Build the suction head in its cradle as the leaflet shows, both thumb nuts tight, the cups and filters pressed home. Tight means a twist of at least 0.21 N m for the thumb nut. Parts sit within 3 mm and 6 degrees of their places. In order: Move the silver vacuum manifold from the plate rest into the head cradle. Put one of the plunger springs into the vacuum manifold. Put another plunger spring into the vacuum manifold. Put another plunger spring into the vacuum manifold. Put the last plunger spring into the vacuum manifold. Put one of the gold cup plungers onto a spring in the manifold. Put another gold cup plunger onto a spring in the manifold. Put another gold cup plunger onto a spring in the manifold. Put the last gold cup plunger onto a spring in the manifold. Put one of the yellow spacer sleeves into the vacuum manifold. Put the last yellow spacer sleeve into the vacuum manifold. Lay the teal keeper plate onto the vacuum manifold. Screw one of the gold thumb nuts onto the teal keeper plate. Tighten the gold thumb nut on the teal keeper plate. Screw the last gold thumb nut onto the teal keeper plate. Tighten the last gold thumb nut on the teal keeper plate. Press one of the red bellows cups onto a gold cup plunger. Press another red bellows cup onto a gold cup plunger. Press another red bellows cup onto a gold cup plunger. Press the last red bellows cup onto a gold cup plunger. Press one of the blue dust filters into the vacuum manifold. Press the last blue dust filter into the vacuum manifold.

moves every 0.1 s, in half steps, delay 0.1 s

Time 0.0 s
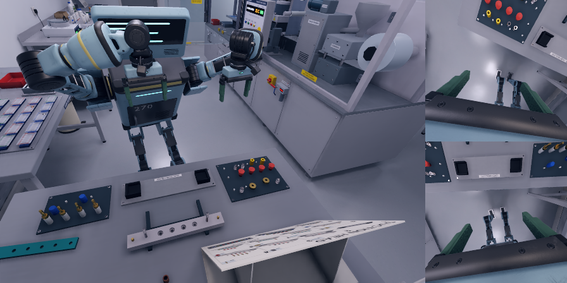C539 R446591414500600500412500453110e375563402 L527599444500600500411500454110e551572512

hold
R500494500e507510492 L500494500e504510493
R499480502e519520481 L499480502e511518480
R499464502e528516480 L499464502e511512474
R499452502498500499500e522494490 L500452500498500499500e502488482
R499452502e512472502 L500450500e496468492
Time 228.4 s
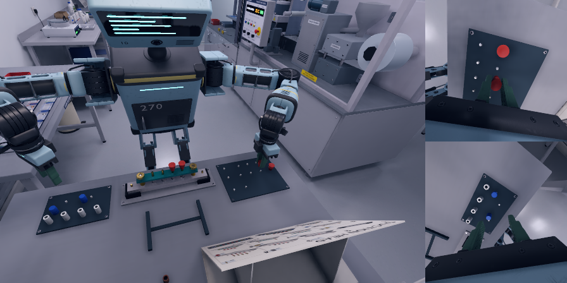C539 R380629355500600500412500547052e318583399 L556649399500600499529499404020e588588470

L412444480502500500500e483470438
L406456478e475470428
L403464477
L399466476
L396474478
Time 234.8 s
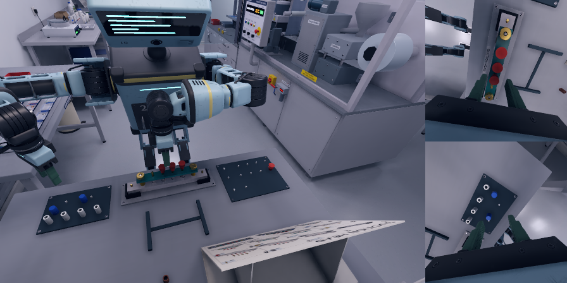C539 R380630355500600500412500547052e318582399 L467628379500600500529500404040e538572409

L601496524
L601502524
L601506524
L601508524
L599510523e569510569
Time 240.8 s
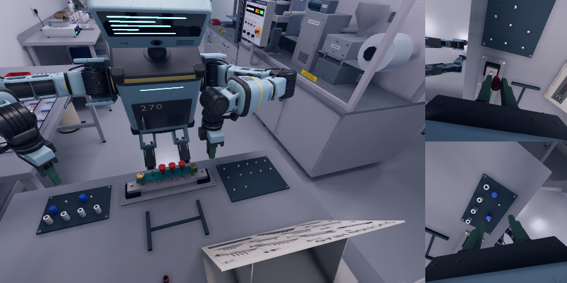C539 R380629355500600500412500547052e318583399 L501628387500600500530500404020e566574428

L399494474e418484440
L399496476
L399498476
L399502476
L403508477
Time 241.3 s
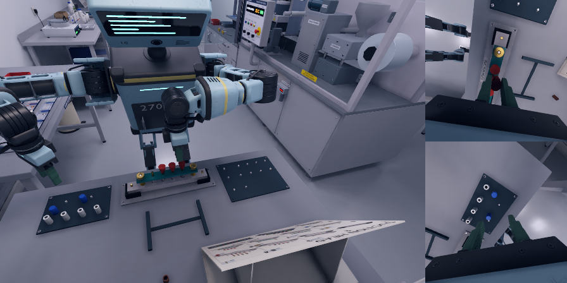C539 R380630355500600500412500547052e318583399 L473627380500600500529500404020e543571412

L412512480498500500500
L436516484
L461518490
L483514496
hold
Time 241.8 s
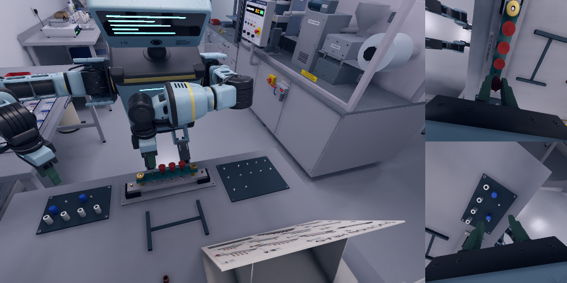C539 R380630355500600500412500547052e318583399 L452630375501600500530500404020e524573404

hold
L500498500
hold
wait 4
L500514500
L500528500
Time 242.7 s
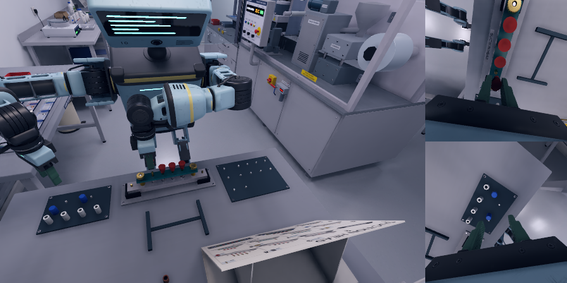C539 R380629355500600500412500547052e318583399 L452631375500600500530500404020e523574404

L500534500
L500530500
L500524500
L500518500
L500510500500500500504
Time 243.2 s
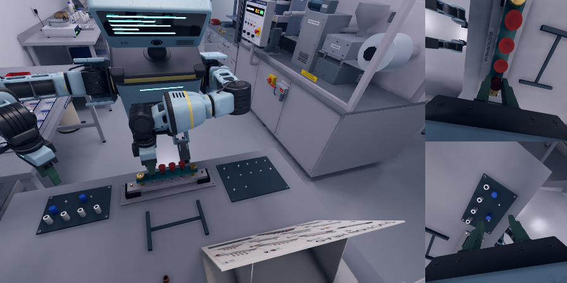C539 R380629355500600500412500547052e318583399 L452638375500600500530500404022e523578404

L500504500
L500500500500500500504
hold
hold
hold
hold
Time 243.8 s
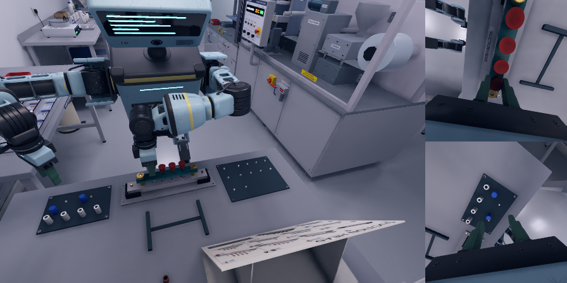C539 R380629355500600500412500547052e318583399 L452639375500600500529500404024e523579403

hold
hold
L500506500500500500504
L500512500
L502518500
L502522500
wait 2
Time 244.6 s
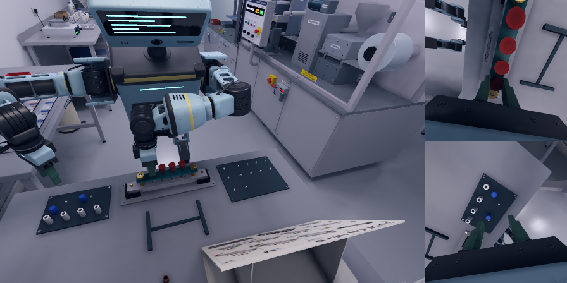C539 R380629355500600500412500547052e318582399 L452640375500600499529499404024e523579403

L500508500
L502498500
L500496500
hold
L500498500
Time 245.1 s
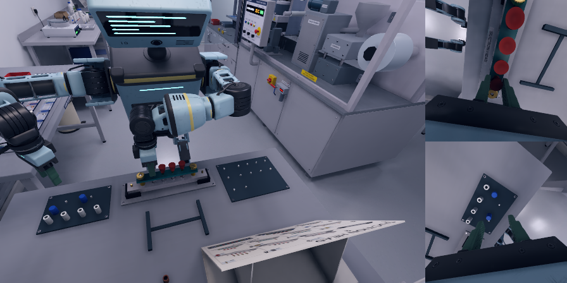C539 R380630355500600500412500547052e318583399 L452640375500600500530500404024e523579403

hold
L500498500500500500516
hold
hold
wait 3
R500500500500498500482 L502484500500500500530e500484502
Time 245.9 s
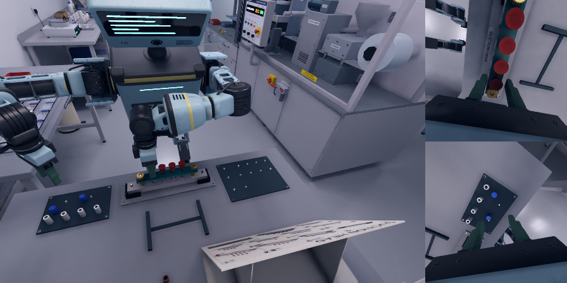C539 R380629355500600500412500547052e318583399 L452639375500600500530500404040e523579403

L506468501
L531466508500506500500
L558472517500514500500
L581478521500518500500
L593484524502518500500
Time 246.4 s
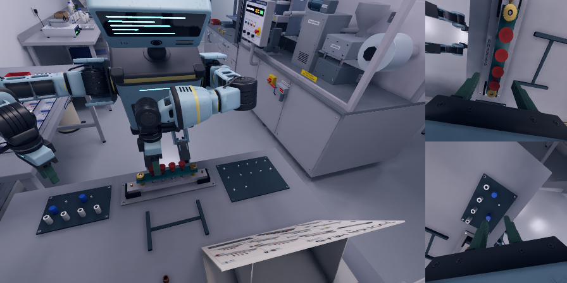C539 R380629355500600500411500546034e318583399 L458633377500600499525499403070e530574406

L598488527502520500500
R500502500500502500500 L598490527500520500500
R508504502500508500500 L598492527500520500500e587498555
R516508504500514500500 L600494528502520500500e582500560
R524516504500522500500 L600496528502520499500e575504562
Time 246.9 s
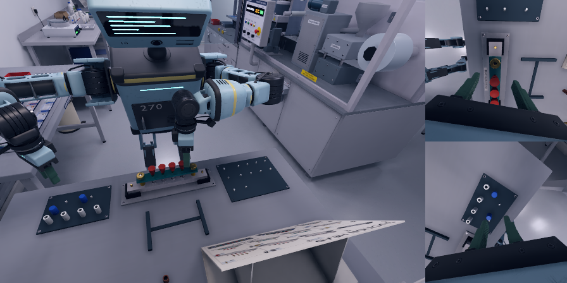C539 R381630355500600500413500549034e318583399 L485629384500600499506499400070e555574418

R528522505500528500500 L598496527500520498500e571506568
R528526505500530500500 L599496525500520500500
R525530506500530500500 L599496525500520500500
R523534506500532500500 L600498528500520498500
R522534504500532500500 L598498527502520499500
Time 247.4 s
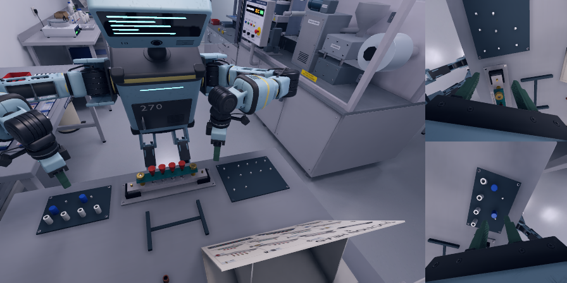C539 R388636356500600500428500569034e321583394 L513628391500600499486499401070e575576438

R518536503500532500500 L600500528502520500500e543508583
R514538503500532500500 L601500526500520500500
R509536504500530500500 L599500525500520498500
R506534501500526500500 L599502525500520498500
R504526499500520500500 L594504526500520500500
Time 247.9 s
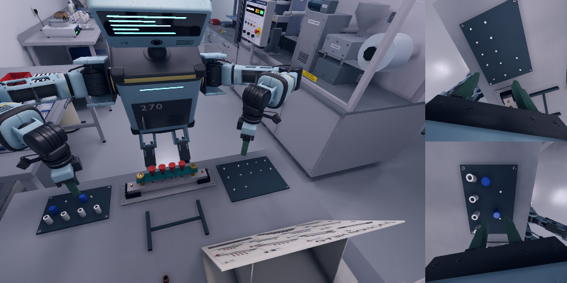C539 R392646358499600500452499588034e324585391 L540628399500600500467500405070e586580461

R502516500500512500500 L585504524500518500500
R500508500500506500500 L566506517500512498500
L543508511500508498500
L521504505
L506500501500502500500
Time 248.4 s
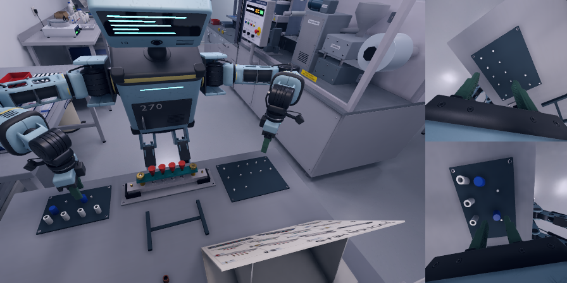C539 R393650357499600501462499593034e324586390 L561629404500600500454500411070e589584476

hold
hold
hold
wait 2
R500520502e500502500
R499540504e500502498
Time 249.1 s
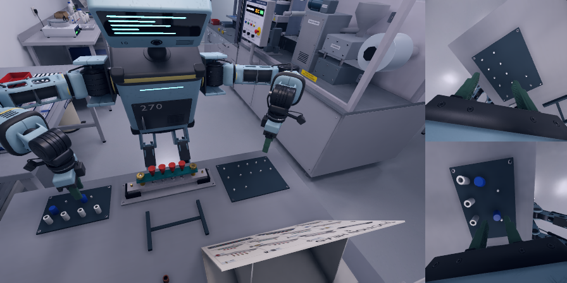C539 R393651357499600500462499592034e324586390 L561629405500600500454500411070e589584476

R498546501e500510498
R498538500e500514498
R500520500e500502498
Re500502500 Le502496499
hold
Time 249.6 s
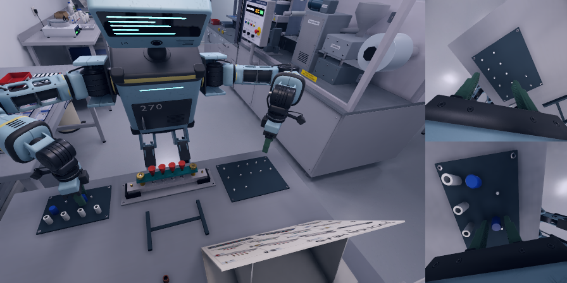C539 R393660358499600501462499592034e325588390 L561630405500600500454500411070e589584476

R500500500
R500502502500500500466
R500500500
hold
hold
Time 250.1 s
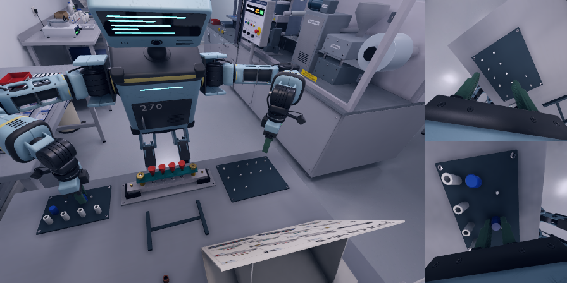C539 R393660358499600500462499593019e325589390 L561629405500600500454500411070e589583476

hold
hold
R502478500
R504452501
R517428504
R537416509
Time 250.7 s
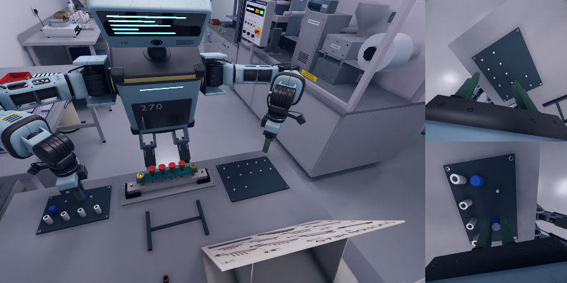C539 R393653358500600500462500593018e325587390 L561629405500600500454500411070e589583476

R556416516e530460471
R569426520
R579436522
R587446524 L500500500
R591456525500500498500
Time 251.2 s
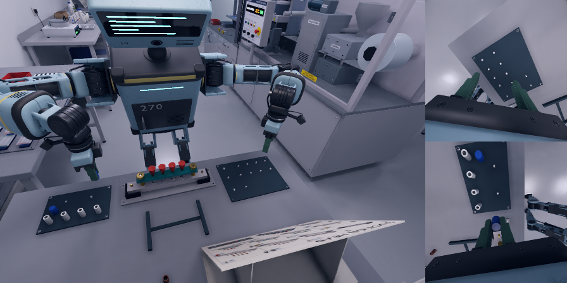C539 R411632363499600500462500592018e335578382 L561629405500600500454500411070e589584476

R594462526e581466459
R596468527e588464463
R598474527e593464468
R598480529
R600484528
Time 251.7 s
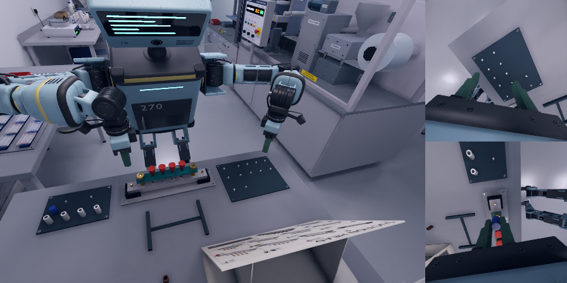C539 R437623371500600500462500592018e358568371 L561629405500600500454500411070e589584476

R600490528
R600494528
R600500530e602488497
R600506530e602492503
R600512528e599498509
